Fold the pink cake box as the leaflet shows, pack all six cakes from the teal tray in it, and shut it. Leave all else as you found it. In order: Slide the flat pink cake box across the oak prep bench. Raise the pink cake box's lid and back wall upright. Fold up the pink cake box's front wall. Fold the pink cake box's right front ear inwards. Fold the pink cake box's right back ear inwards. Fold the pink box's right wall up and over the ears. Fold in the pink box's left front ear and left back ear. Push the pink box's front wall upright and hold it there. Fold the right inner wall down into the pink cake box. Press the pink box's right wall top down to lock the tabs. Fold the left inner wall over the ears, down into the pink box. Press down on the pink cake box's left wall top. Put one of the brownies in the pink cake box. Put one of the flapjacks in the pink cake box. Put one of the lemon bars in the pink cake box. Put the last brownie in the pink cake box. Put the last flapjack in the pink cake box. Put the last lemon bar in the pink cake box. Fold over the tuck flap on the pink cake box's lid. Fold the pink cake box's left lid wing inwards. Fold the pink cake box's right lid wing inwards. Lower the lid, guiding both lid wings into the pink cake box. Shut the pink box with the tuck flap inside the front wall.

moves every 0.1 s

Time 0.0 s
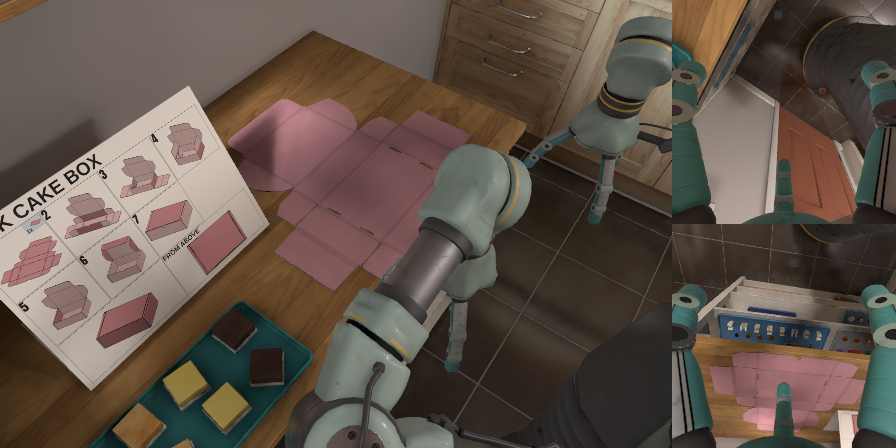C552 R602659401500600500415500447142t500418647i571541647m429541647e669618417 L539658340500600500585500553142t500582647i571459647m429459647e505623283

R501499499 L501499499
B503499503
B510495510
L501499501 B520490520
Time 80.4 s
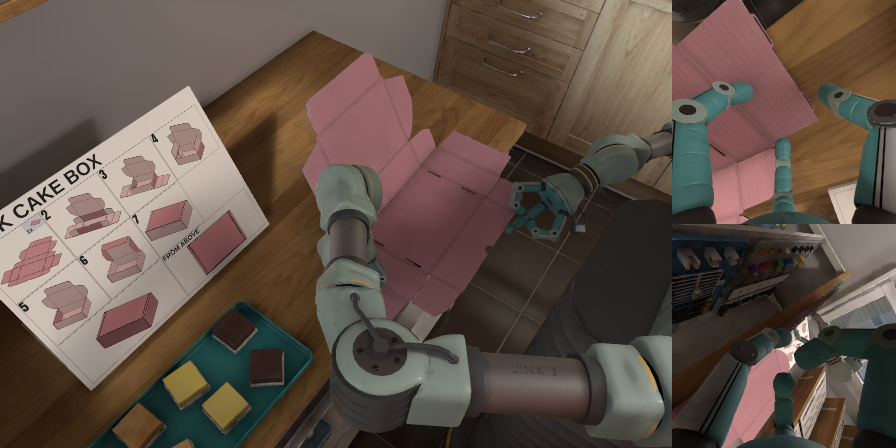C552 R589705411418537456488415449009t500500647i516509609m484509608e704681459 L507697373500600500438500422070t500544647i537480647m463477647e514631303

hold
L501495500i501498500
hold
hold
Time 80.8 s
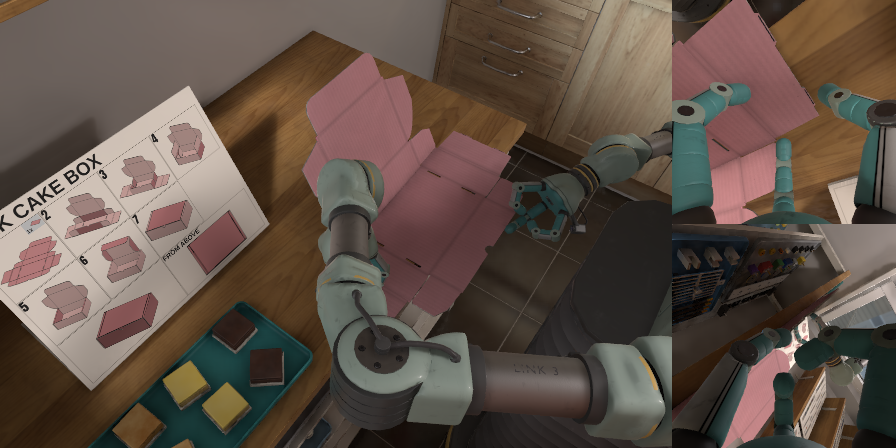C552 R589705411418537456488415449009t500500647i516509609m484509608e703680459 L507696373501600500438500422071t500544647i538478647m462478647e514630303

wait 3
R501499498
hold
R501499498
hold
hold
R501503497501502500500 L508497510500499500500t500492500i493504500m507504500
R500506496501503500500 L516495522500498500500t500488500i490506500m511507500
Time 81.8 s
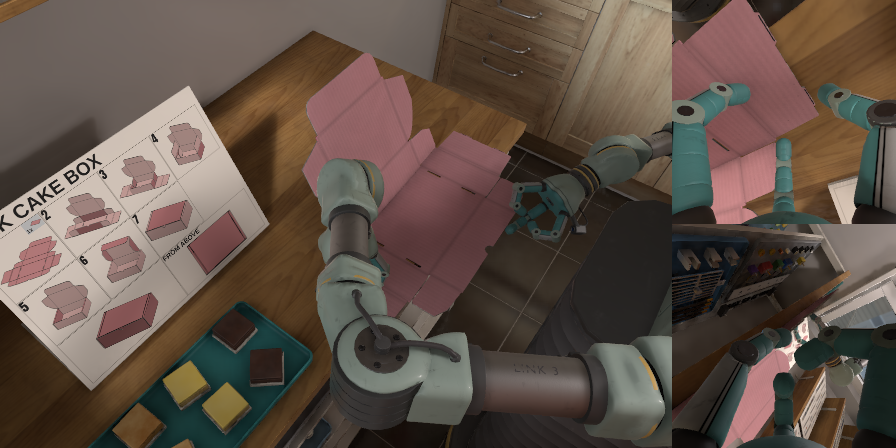C552 R589705410418537457488415449009t500500647i516509609m484509608e704681459 L508695374501600500438500422070t500542647i537479647m463478647e514630304

R500508497501504500500 L525494538500497500500t500488500i490506500
R500507498501504500500 L531495550t500498500i498501500m502502500
R499505500 L536495558500498500500t500492498i490506497m510506497
R497502501500502500500 L539495561500498500500t500496500i497502500m504502500
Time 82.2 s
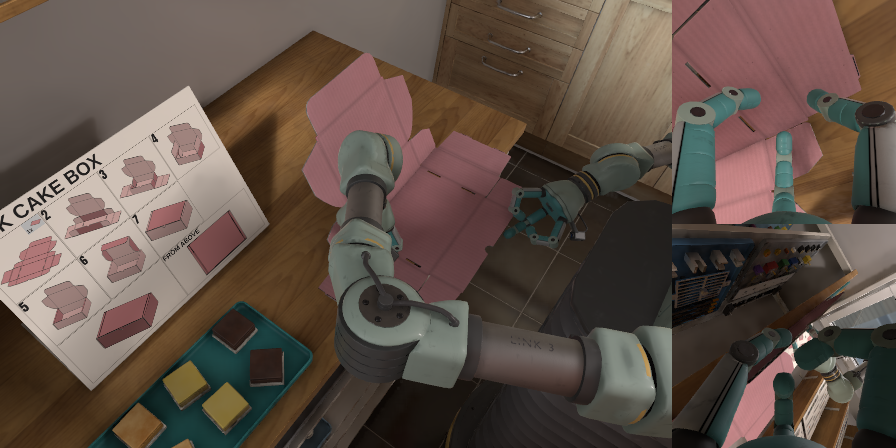C552 R589708410416538460486415449009t500500647i516509609m484509608e705685455 L516694388501600500440500420049t500532646i528484646m472484647e515630318

R494500503 L540496557500498501500t500494498i492504498m508505497
R491499504 L539499552t500486495i483509493m517510492
R489499506e488499506 L536502546t500498499i497502499m504502499
R489499506 L532505539t500494499i493504498m508504498
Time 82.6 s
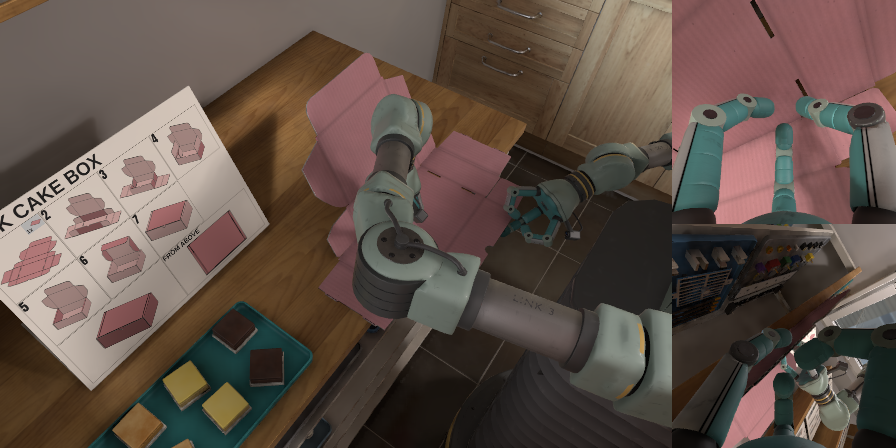C552 R586708411416538461485415449009t500500647i516509609m484509608e703686456 L528694406500600499441499419020t500520643i515491642m486492642e521630337

R492499505 L523508527t500508504i510495505m490494505
L514510515
R498499500 L506511505
L502512500i503498501
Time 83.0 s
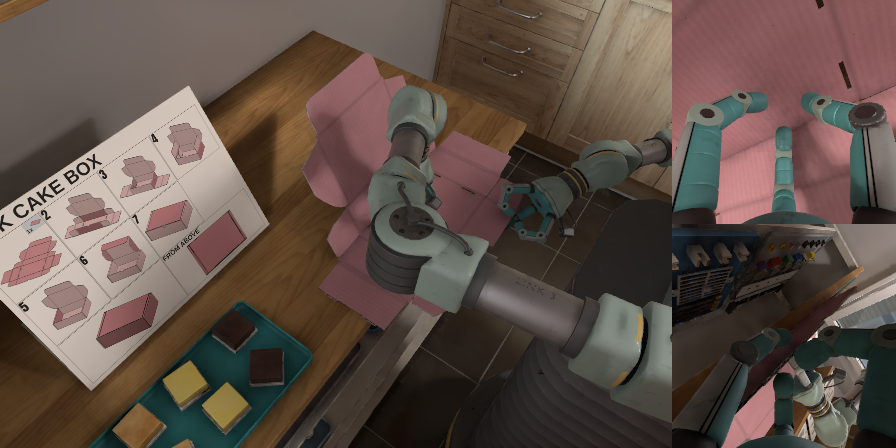C552 R584708413416538461485415449009t500500647i516509609m484509608e701686457 L534697414500600499441499419037t500527647i523487647m478487646e525632344

L501509498
hold
L500501499
L500500499
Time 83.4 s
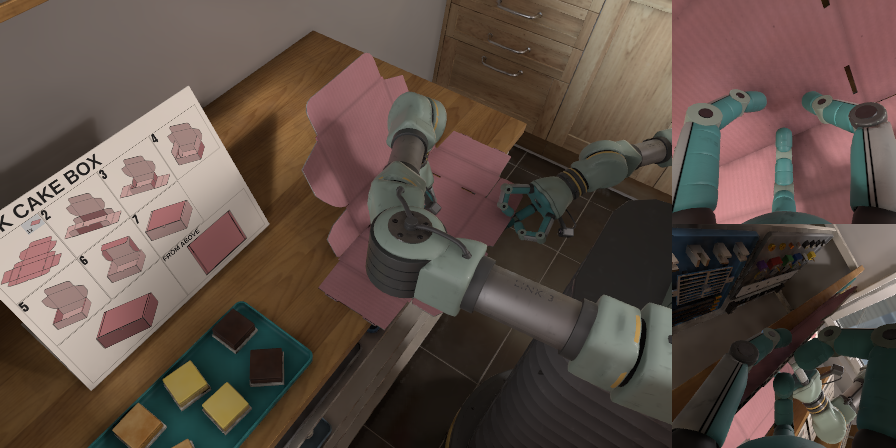C552 R584708413416538461485415449009t500500647i516509609m484509608e700686457 L534700414500600499441499419039t500528647i524486647m477486646e525634344

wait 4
L500498498
hold
hold
L500500498
L500502498
L501504499
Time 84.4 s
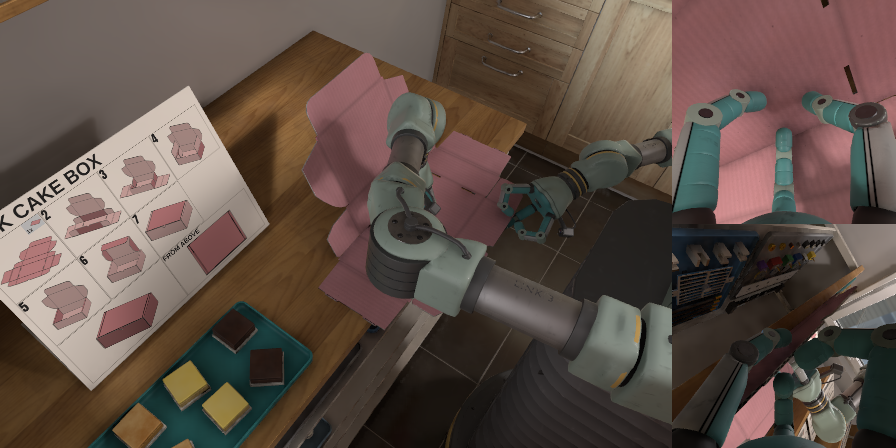C552 R584708413416538461485415449009t500500647i516509609m484509608e700686457 L534700414500600499441499419039t500528647i524486647m476486646e525634344

L501506499501499500500
L501506499
L501506499
L501508499
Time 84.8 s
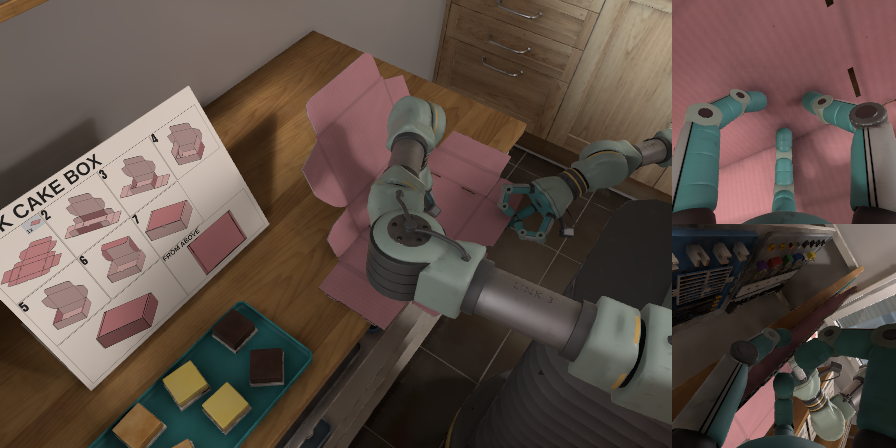C552 R584708413416538461485415449009t500500647i516509609m484509608e700686457 L534701414500600500442500419039t500528647i524487646m476486646e524635344

L500509499
L500510499
L500510499500500499500m499499500
Li501498501
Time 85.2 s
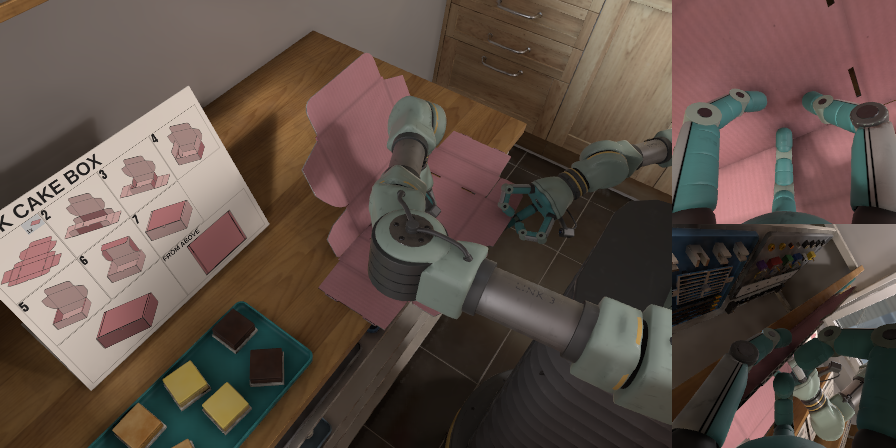C552 R584708413416538461486415449009t500500647i516509609m484509608e700686457 L534701414500600500442500418039t500528646i524487646m477486646e525636345

hold
hold
R499492500496500495500 Lm498499501
R499486501492499489500
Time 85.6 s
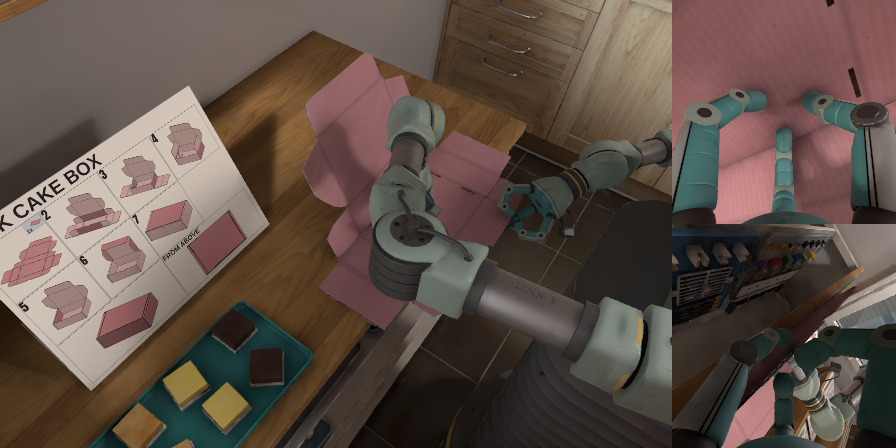C552 R584708413416538460485415450009t500500647i516509609m484509608e700686457 L534701414500600500442500418039t500528646i524487646m477486646e525636345

R499482502489499485500
R498482501488498483500
R498483501488500482500e478485518 Li501497502
R498483500489502481500t500503498 Lm498499502
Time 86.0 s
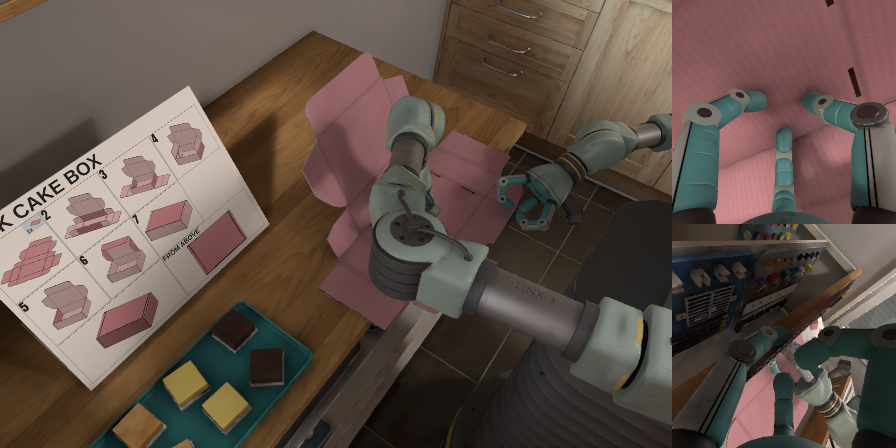C552 R584703413425547454470413461012t500496649i516509609m484509608e694681462 L534701414500600500442500418039t500528646i524487646m476486646e525636345

R497484501491504480500t500505497
R496484501492506480500t500507497 Lm498499502
R495484502493507480500
R493485502494507480500t500509496 Lt500500501m497498501
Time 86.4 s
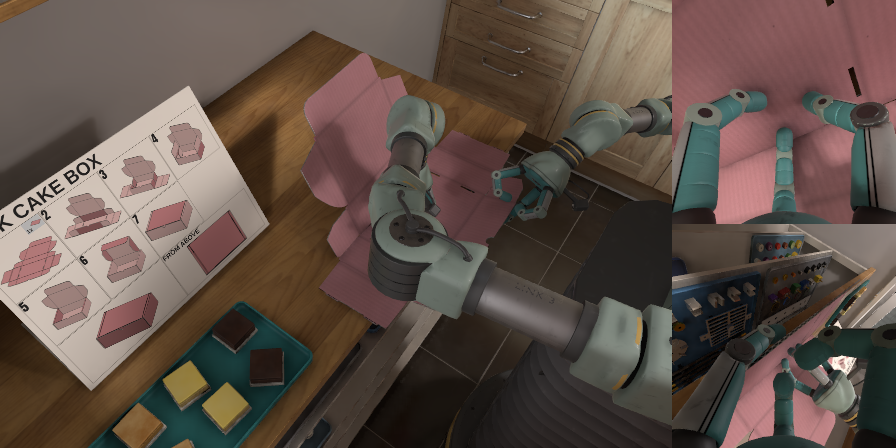C552 R583699414434559453449419471013t500494650i516509609m484509608e686678466 L534701414500600500442500418039t500528646i524487646m476487647e525636345

R492484503497507481500t500510495
R490483504501508482500t500512494 Li502496502
R488482506505509484500t500513493 L501510498
R486482508508509486500t500513493 Lm497498501
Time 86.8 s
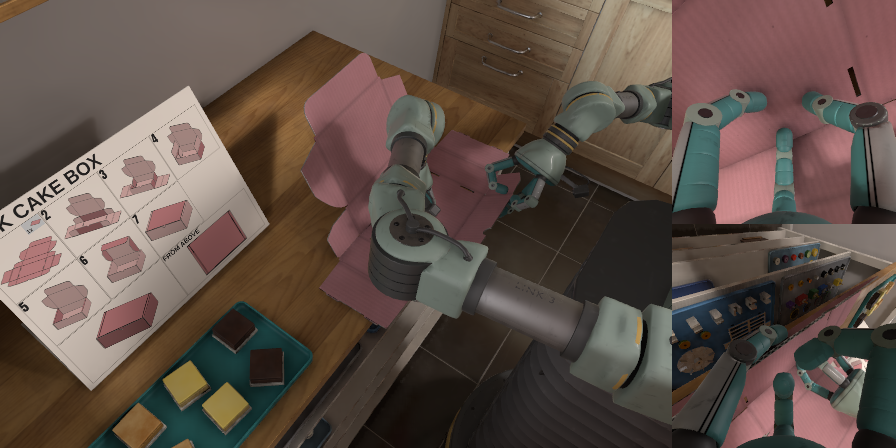C552 R581695415444571458431431477012t500496649i516509609m484509608e674675470 L534701414500600500442500418039t500528647i523486646m476487647e525636345

R484483509508509490500t500513492e458488505
R482485509508508494500 Lm497498501
R481487509507508496500t500511493e469497499 Li503497502
R481490510506507498500 Li504498502m498498501
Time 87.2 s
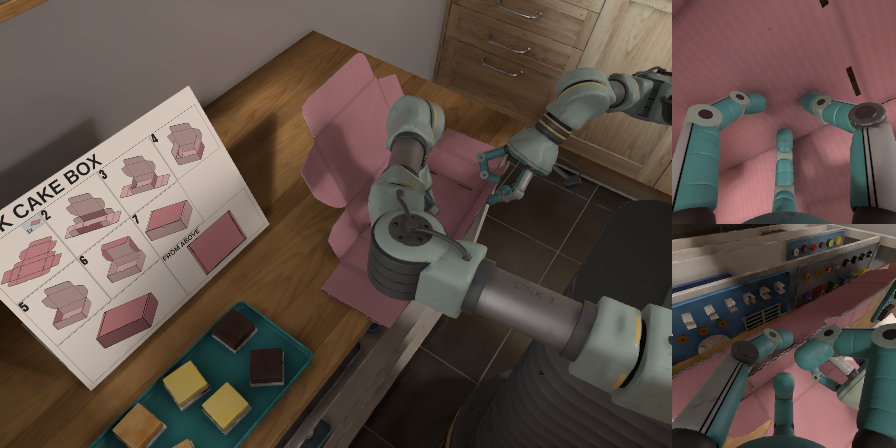C552 R576691418447579469423440479010t500502645i516509609m484509608e662671471 L534701414500600500442500418039t500527647i522485646m475486647e525636345

R481493510505506498500 Li505498502
R481497511504505498500t500506496 Lt500502501m499498501
R481500512504504497500t500505497
R481503513504504496500t500504498 Li506499502
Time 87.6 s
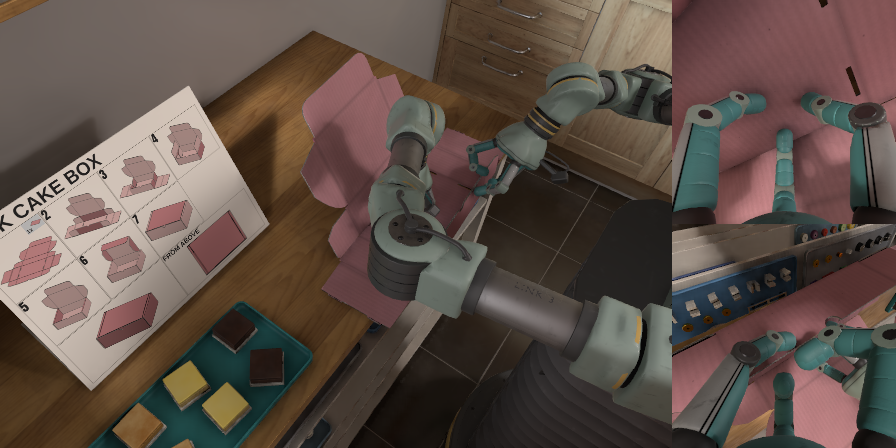C552 R571690422448582476420444481012t500505644i516509609m484509608e655669471 L534701414500600501442500418039t500527647i522485646m475486647e525635345

R482506513504504496500t500503499 Lt500503501
R482509512504503495500t500501499 Li507499502m500498501
R483511511504503495500t500500499 Li507500502
R485512510503502494500t500499500 Li508500502
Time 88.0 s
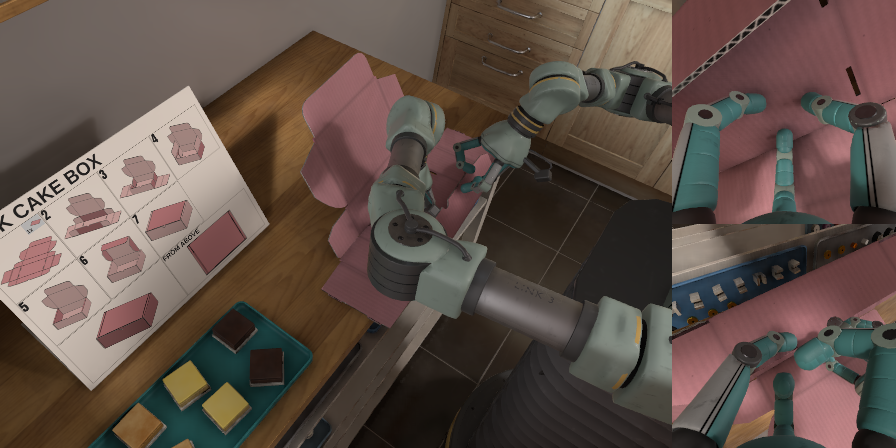C552 R566692425452586480416449481013t500506643i516509609m484509608e650668470 L534701414500600501442500418039t500527646i522485646m475486647e525636345

R490510508502502496500t500498501 Lt500504501
R494506505t500498502
Rt500497502 Li509500502m501497501
Rt500496503
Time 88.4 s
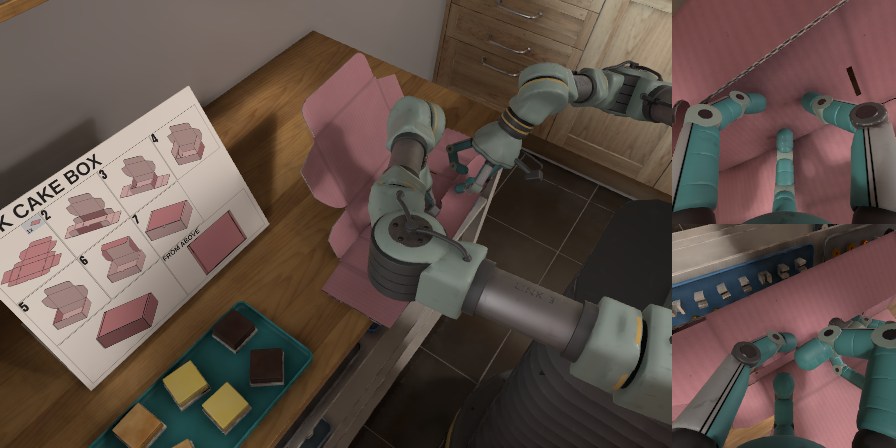C552 R564694426455587482414452481013t500506643i516509609m484509608e647667470 L534701414500600501442501418039t500527646i522485646m475486647e525636345

Rt500494504 Li509500503
Rt500493504 Li509500503
Rt500492505
Rt500491505 Lt500504502
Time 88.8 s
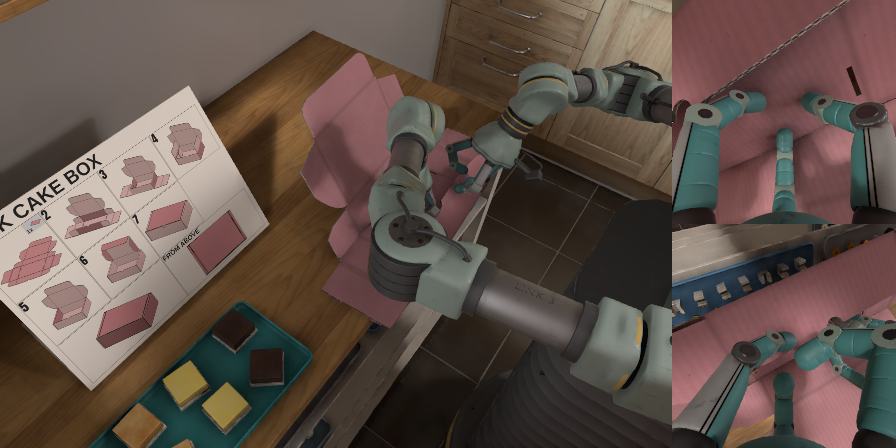C552 R564694426455587482414452481012t500505644i516509609m484509608e647667470 L534701414500600501442501418040t500527646i523486646m475487647e525636344

R500501502501500501500t500491505 Li509500503m502497501
R505495499502499504500t500490506 Li510500503
R512490496502497507500t500490506 Lt500505501
R521491492502496509500t500490506 Lm502497500
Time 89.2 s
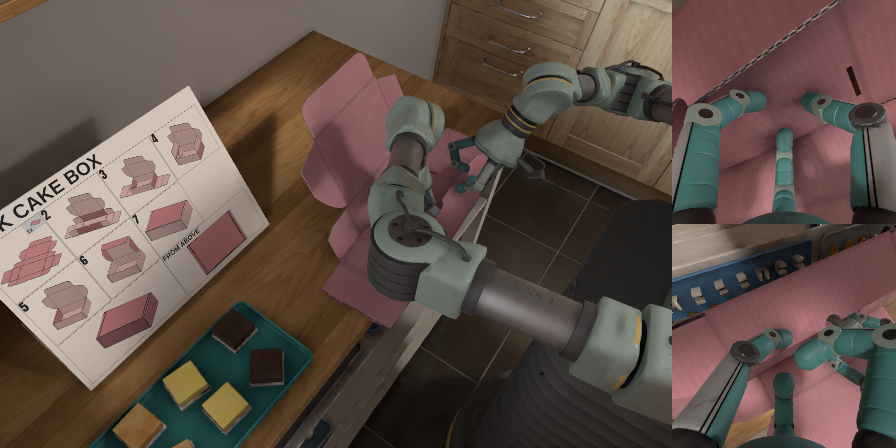C552 R564693426453586483416450480010t500501646i516509609m484509608e649667470 L534701415500600501442501418040t500527647i524486647m475486647e525636345

R527494490502495510500 Lt500505501m502496500
R530498490502494510500
R531501492502494510500t500498500e540519498
R532503498502495509500t500500499 Li510499502m499498500
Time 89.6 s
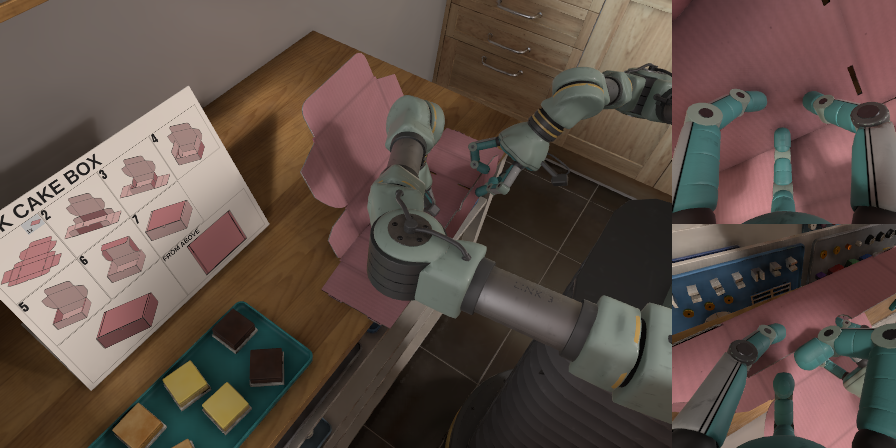C552 R572691424444581481423441475013t500494651i516509609m484509608e660670471 L534701415500600501442501418040t500529646i524487647m477485647e525636345

R531505504502496508500t500502499e549517495
R528506510502496507500t500505497 Lt500503502
R524508514501497506500t500506497 Lm499499501
R520509517501497505500 Lm498499501
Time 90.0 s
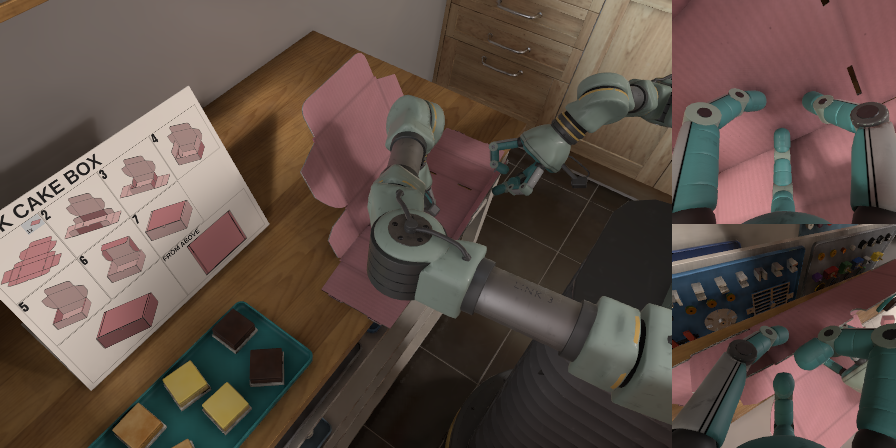C552 R583693426438576480431435470011t500498648i516509609m484509608e676674470 L534701415500600501442500418040t500528647i525487646m477484646e525636345

R518509520501498504500 Li509499503m498500501
R517508523501498504500 Lm498501501
R517508524501498504500 Li508498503
R517507524501498504500
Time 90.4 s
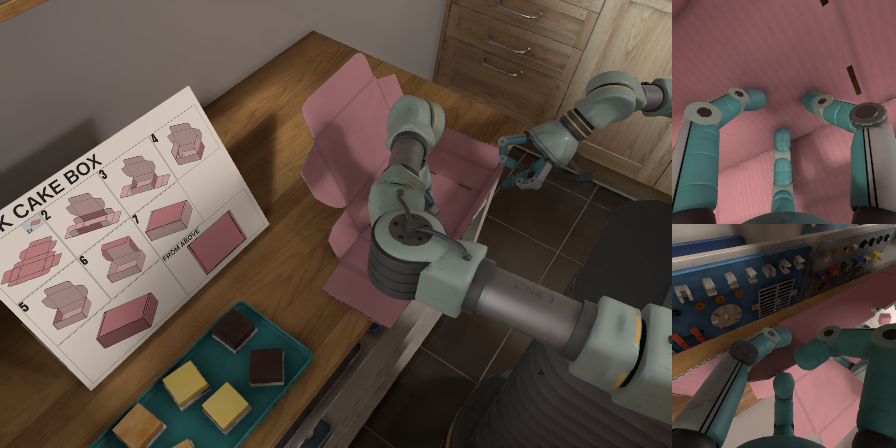C552 R588695433435573479434432468009t500500647i516509609m484509608e690672469 L534701415500600501442500419041t500528647i525487647m477484647e525636345

R515506521 Lm497502500
R510504514 Li507498502
R505502507500500501500 Li507497502
hold
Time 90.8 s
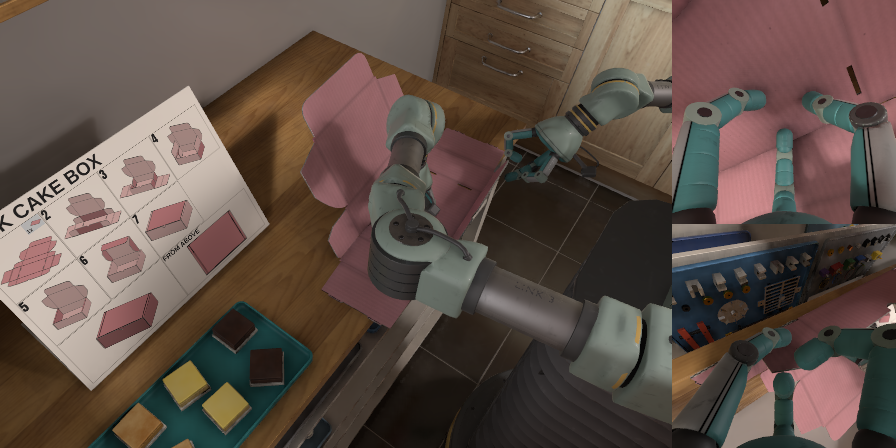C552 R592698439433571478437430467009t500500647i516509609m484509608e698669468 L534701415500600500442500419041t500528647i525487647m475486647e525636345

Lt500504501m501500500
Lt500504501
Li506497502
R496497501
R491495503499500499500 Lm502500500
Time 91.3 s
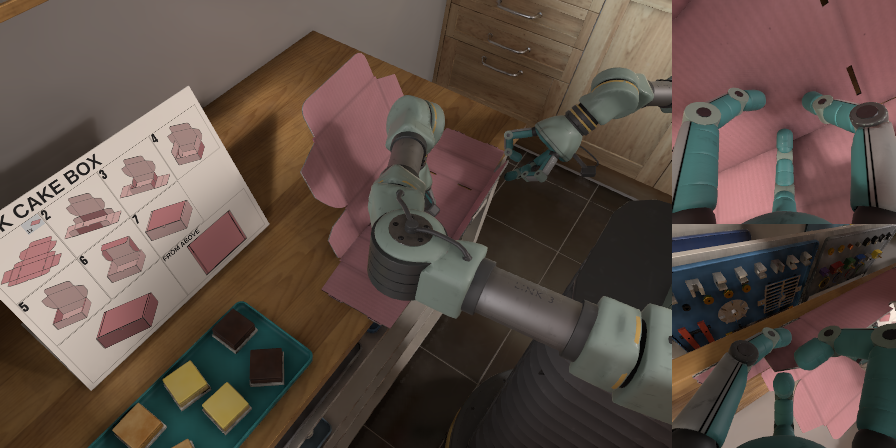C552 R592697440433571478437430467009t500500647i516509609m484509608e698669468 L534701415500600501442500419041t500528647i525487646m475486647e525636345

R486493506498500499500
R484493508498500498500 Li505497503
R483494509498500498500
R482494510499500497500
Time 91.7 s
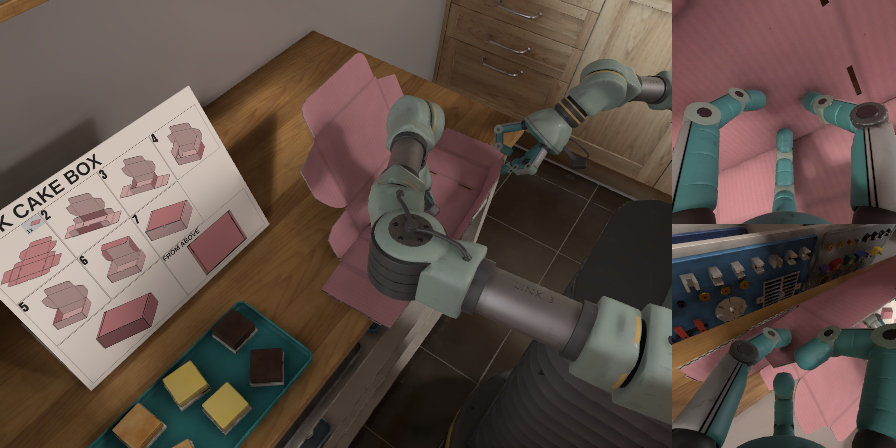C552 R587696442434572477436430468009t500500647i516509609m484509608e693670469 L534701415500600501442501419041t500528647i525487647m475486647e525636344

R481495509 Li505496503m502499500
R481495508500499497500e474498507
R480495505500499496500
R479494502500499496500t500501500 Li505496502
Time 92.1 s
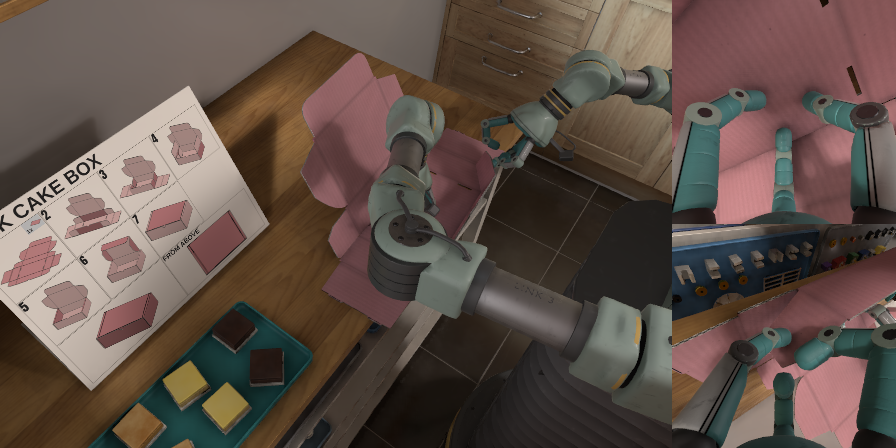C552 R581695445437574476433433468009t500499647i516509609m484509608e685670471 L534701415500600501442501419040t500528647i525487647m477486647e525636344

R479493497500498496500
R479492493500498496500
R481492490500497495500
R483492487501497495500t500502499 Li504495502
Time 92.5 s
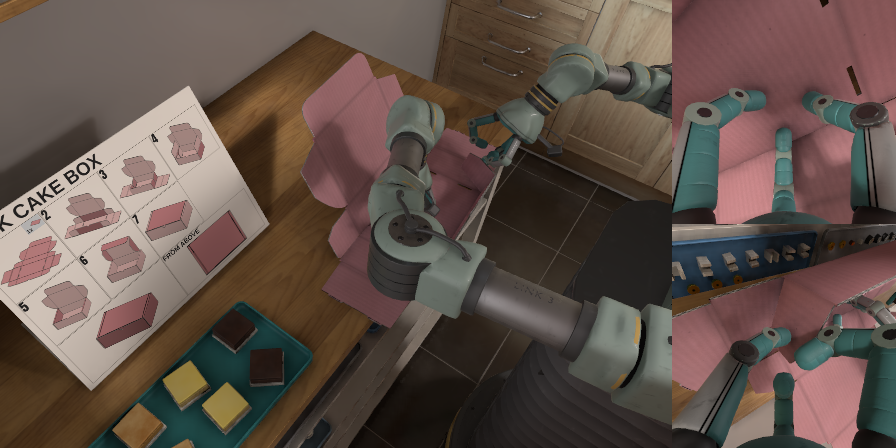C552 R574693443442577474431436466010t500499648i516509609m484509608e675670472 L534701415500600501442501419040t500528647i525487647m477486647e525636344

R485493484501496495500 Lm500499500
R486494482501496495500
R487494481500495495500t500502498 Lm499500500
R489495480500495494500
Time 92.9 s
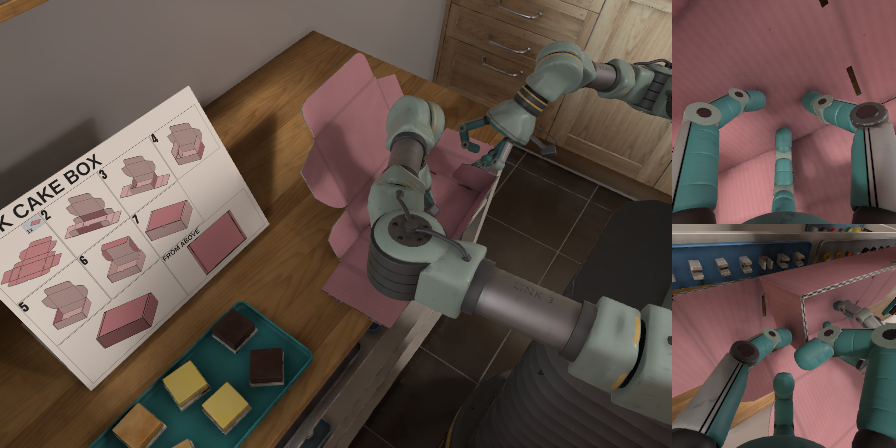C552 R571691439446580472429440463009t500500647i516509609m484509608e665668473 L534701414500600500442500419040t500528646i525486646m476486646e525636344

R492496480501494494500
R494498480501493494500
R497500480501492494500 Li503495503
R499501480500492495500
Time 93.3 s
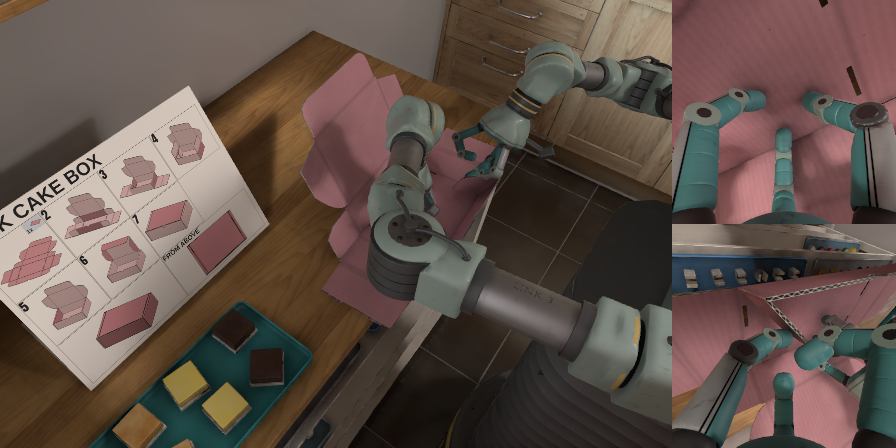C552 R569691432455584469428445457010t500501646i516509609m484509608e657667473 L534701414500600500442500419040t500528646i525486646m476486646e525636345

R500501484500493496500
Rt500500501
Lm499500501
Rt500499501
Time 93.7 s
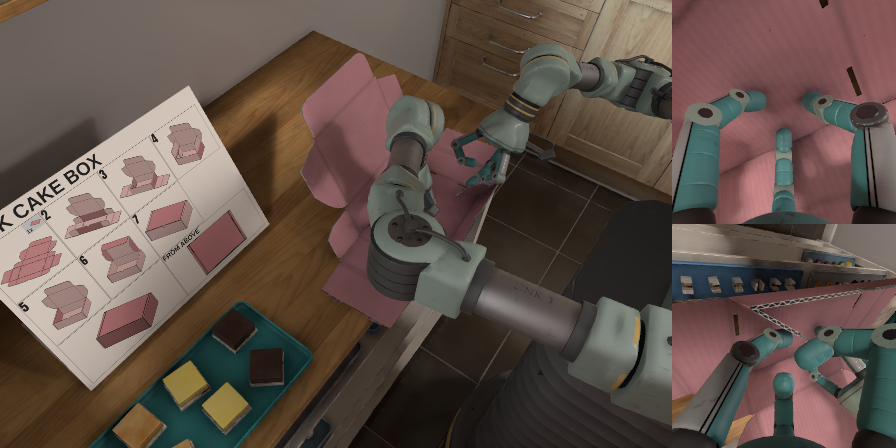C552 R569691429459585467429447453010t500501646i516509609m484509608e654666472 L534701414501600500442501419040t500528646i524486647m476486647e525636345

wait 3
Li504494502
R499500499t500499501
hold
hold
R499499499t500499500
hold
hold
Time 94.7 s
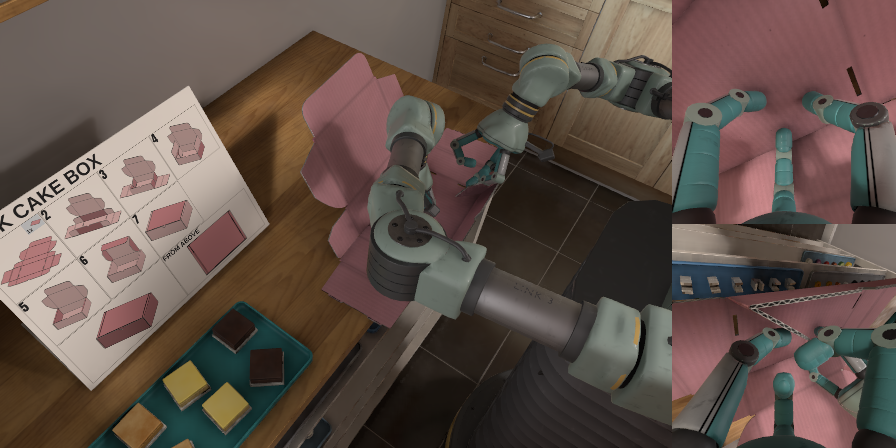C552 R569691429459585467429447453009t500500647i516509609m484509608e654666472 L534701414500600501442501419040t500528647i524486647m476486647e525636344

R498496510501498502500
R498494520502496504500
R502494527503494506500 Lm499501500
R507496528503492507500 Li504494502
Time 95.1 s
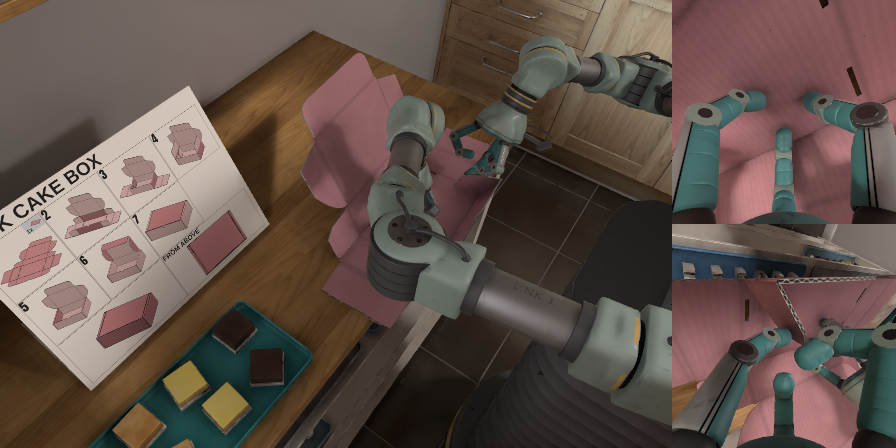C552 R569690435457584466434445449009t500499647i516509609m484509608e656665473 L534701414500600501442501419040t500528647i524486647m476486647e525636344

R513499526503491508500
R517502524503490509500t500501500
R521504521504489509500 Lt500503501
R522505520505488510500
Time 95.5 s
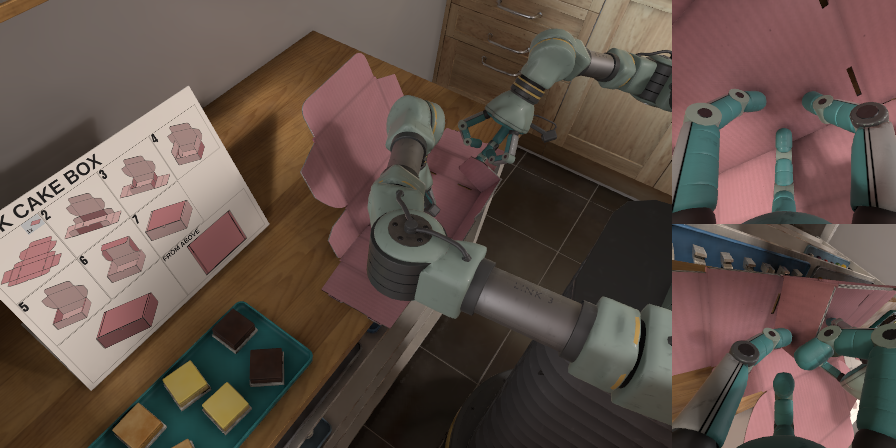C552 R573691442453581464444442441009t500500647i516509609m484509608e666664474 L534701414500600500442500419040t500528646i524486646m476486646e525636345

R516503524505486512500 Li504493502
R507500531505485513500
R493496540505484513500 Lt500503502
R482495546505484513500
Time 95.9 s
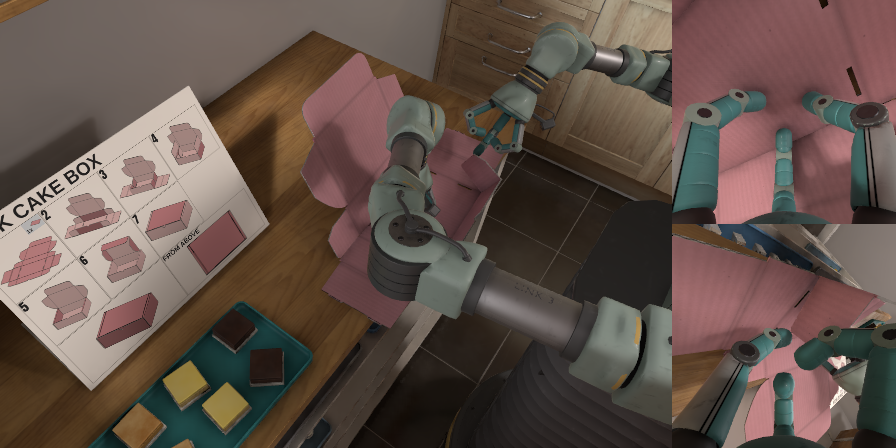C552 R575691453448575460465438429009t500500647i516509609m484509608e674664474 L534701414500600500442500419040t500528646i524486646m476486646e525636344

R473495545506484514500
R469498541506484514500 Lm499501501
R465501536506484514500
R463504533506485514500
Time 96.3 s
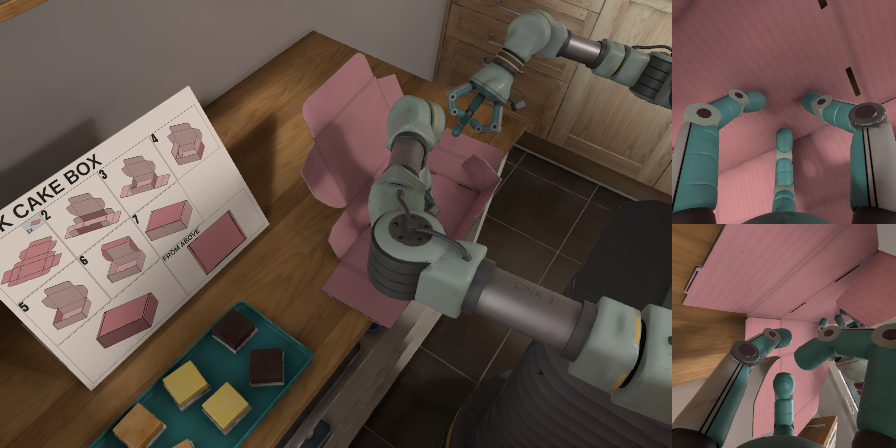C552 R565691466445570454488439422009t500500647i516509609m484509608e666663475 L534701414500600500442500419040t500527647i524485646m476486647e525636345

R462507531506485514500
R463510530506485514500
R467511525506484514500 Li504495502
R473511520506485514500 Lt500504501
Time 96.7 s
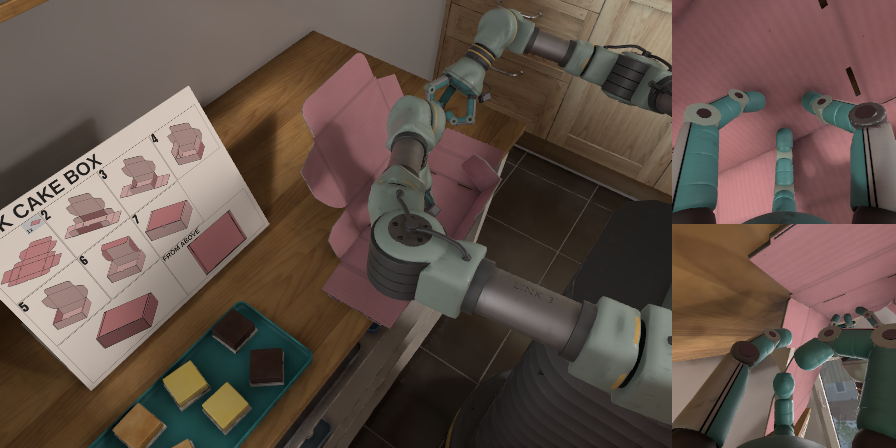C552 R553694476443563448511443419009t500500647i516509609m484509608e650662473 L534701414500600500442500419040t500527647i524485646m476486647e525636345

R481510510506487512500 Li504495503
R487509502505490510500
R489507493504492508500 Lm499500501
R489507486503493506500 Lt500503501m499499500
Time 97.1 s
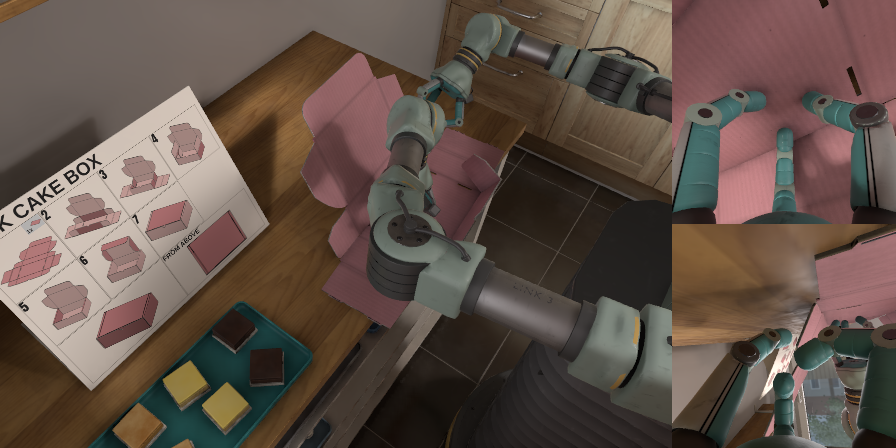C552 R549697477443560444527449418009t500500647i516509609m484509608e642662470 L534701414500600501442501419040t500528647i524486647m476487647e525636344

R486507480502494505500
R485506476502495504500
R489504481
R493501488501498502500 Li504495502
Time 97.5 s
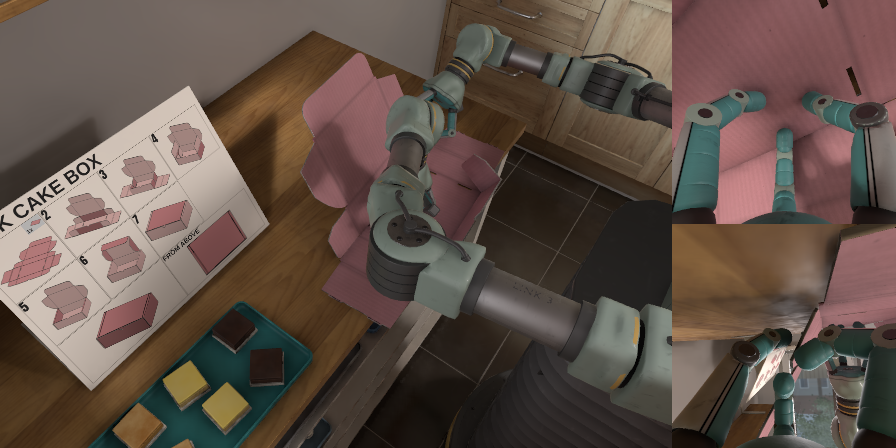C552 R545699471443558442533452419009t500500647i516509609m484509608e639664469 L534701414501600500442501419040t500528647i524486647m475487646e525636344

Lm499499500
Lt500503501
hold
Lm499499501
R503497498500498501500
R507494498499495503500
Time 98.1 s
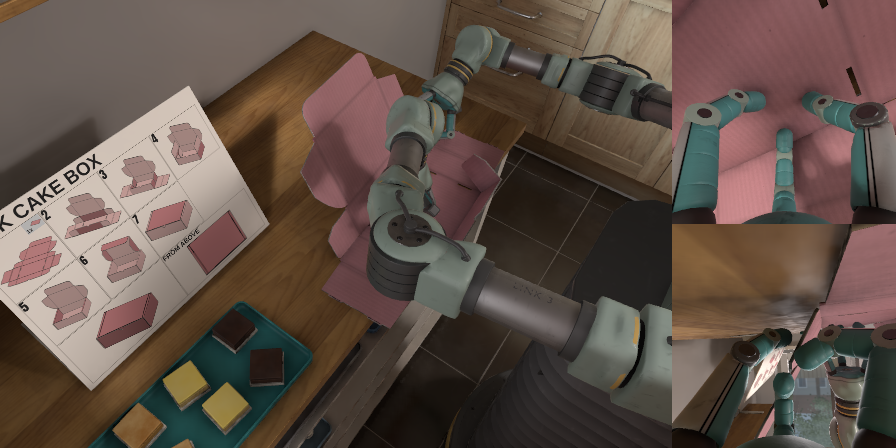C552 R544699470443558441535452419009t500500647i516509609m484509608e639665468 L534701414500600500442500419040t500528646i524486647m475486646e525636344

R511490497497495502500 Lm500498501
R513489495496497498500
R514488492495500494500
R515488489494502491500
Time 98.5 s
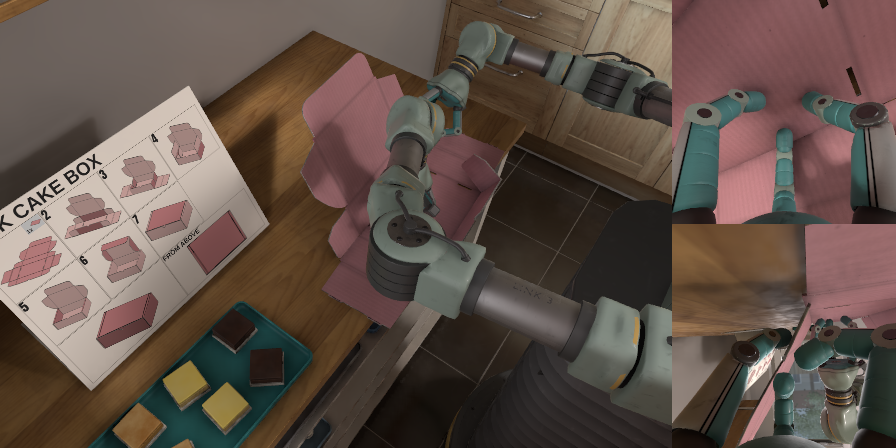C552 R548696469446556437538449422009t500500647i516509609m484509608e641664469 L534701414500600501442501419040t500528646i524486647m475486647e525636344

R515488487494503489500
R513489486494504488500t500501499
R510490484494505488500
R508490483495505488500t500502498
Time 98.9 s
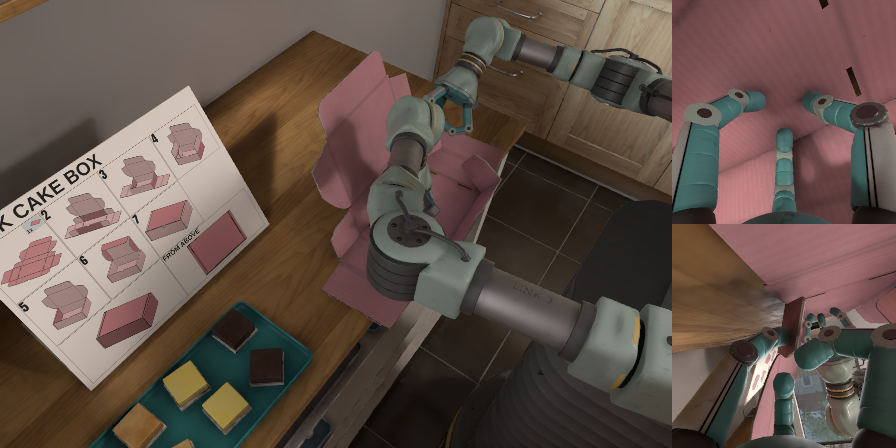C552 R552693465450558436529441424010t500498648i516509609m484509608e645663471 L534701414500600501442501419040t500528646i524486647m476486647e525636344

R504491482495506488500
R500491481495506488500t500503498
R496491480496507489500 Li504496502
R494492479496507490500
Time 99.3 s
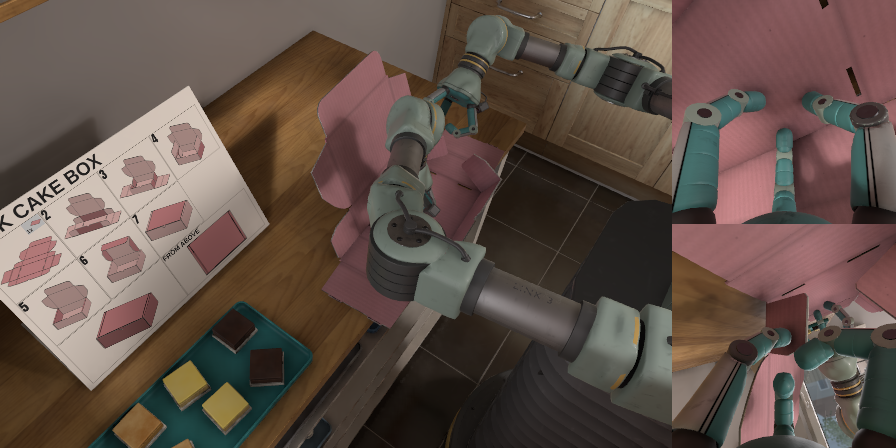C552 R554691460453561436515434426010t500499647i516509609m484509608e646662472 L534701414500600501442501419040t500528646i524486647m476486647e525636344

R492493480497507491500
R492494481497507491500t500502499 Lt500502501
R490495482497507492500 Lm500497501
R488497483498507492500t500502499
